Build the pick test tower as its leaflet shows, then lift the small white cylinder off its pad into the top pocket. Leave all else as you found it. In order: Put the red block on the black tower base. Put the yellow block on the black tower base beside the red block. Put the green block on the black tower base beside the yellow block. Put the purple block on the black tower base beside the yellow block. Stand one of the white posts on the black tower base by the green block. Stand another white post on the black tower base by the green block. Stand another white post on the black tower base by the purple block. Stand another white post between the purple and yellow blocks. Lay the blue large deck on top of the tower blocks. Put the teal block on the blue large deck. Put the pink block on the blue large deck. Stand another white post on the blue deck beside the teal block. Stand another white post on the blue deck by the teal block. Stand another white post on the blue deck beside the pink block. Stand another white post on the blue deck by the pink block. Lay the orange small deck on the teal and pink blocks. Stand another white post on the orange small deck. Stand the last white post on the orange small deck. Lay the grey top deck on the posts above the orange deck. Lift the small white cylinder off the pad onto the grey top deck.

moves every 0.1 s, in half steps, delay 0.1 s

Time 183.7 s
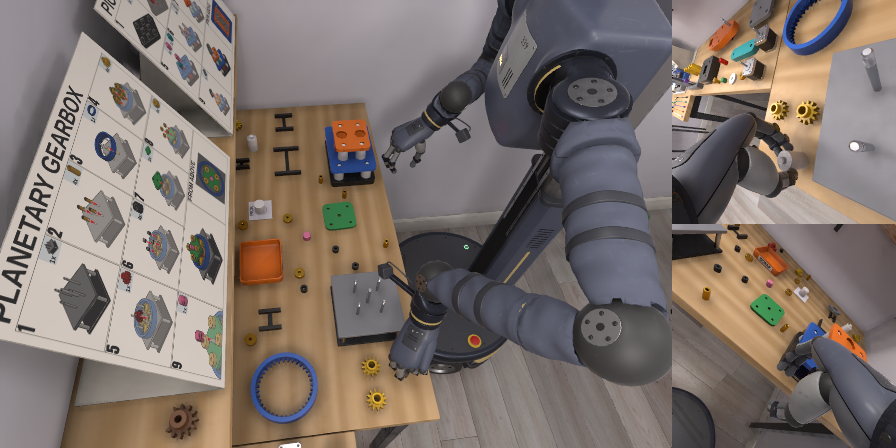C556 R550713442500600500403500475040t515519624i524574625m506574625r490540566l478540559e617684514 L543721316527596502557483580021t515472624i524435625m506437625r490460561l479460555e580613290

L499478504
L494452508500502500500r500499497l500500498
L486424514500506500500
L478404526500508500500e543484494
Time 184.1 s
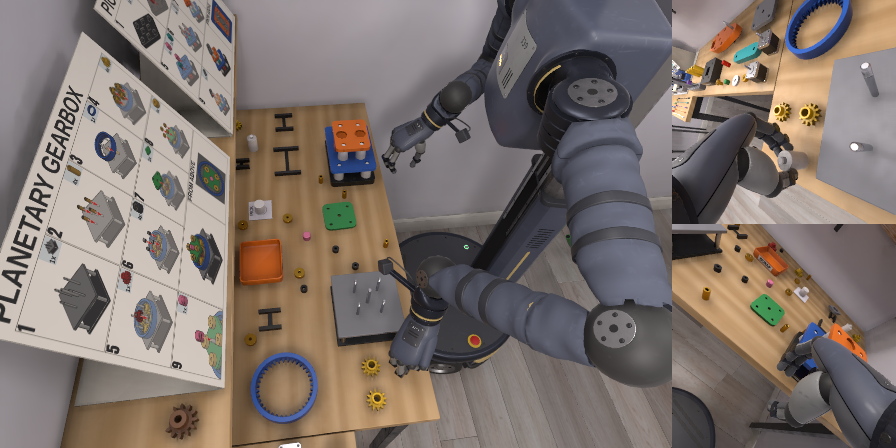C556 R550713442500600500403500475040t515519624i524574625m506574625r490540566l478540559e617684514 L542714317527596501558483580021t515472624i524435625m506437625r490460558l479459553e587612289

Re502496501 L467396537501510498500t502486496i499508498m500506497r499499499l500499499e523486498
L458396545501512498500t502485496i499509498m500507497
L450400552501516498500t502483495i499509497m499508497r500498499l500499499
L445408561503518500500
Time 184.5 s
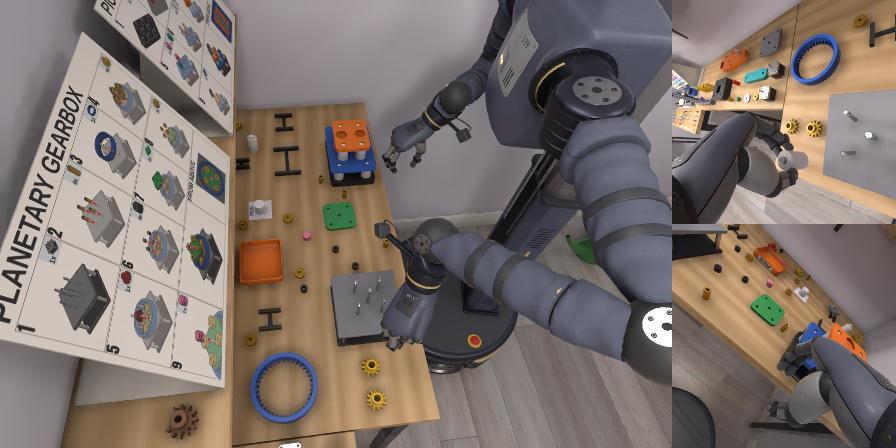C556 R550713442500600500403500475040t515519624i524574625m506574625r490540566l478540559e617684514 L536694324527596500563482575020t515471624i524435626m507437625r490459556l478459552e589610289

L440444580504524498500
L435480599504528498500m500507497
L434500609503528497500
L436506613503530497500
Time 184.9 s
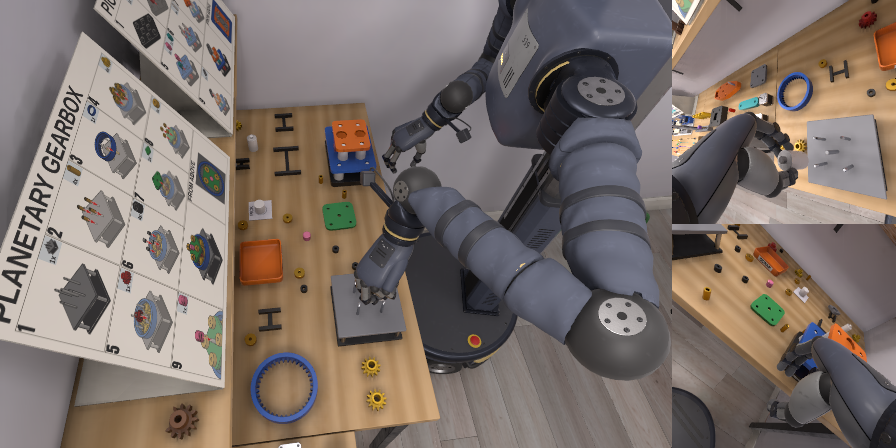C556 R550713442500600500403500475040t515519624i524574625m506574625r490540566l478540559e617684514 L524681341527596498575480563019t515471624i524435625m506438625r490457556l478458551e572610292

L445506618504530498500
L452504621506530499500
L461502623504530498500
L465502624504532498500e405508585
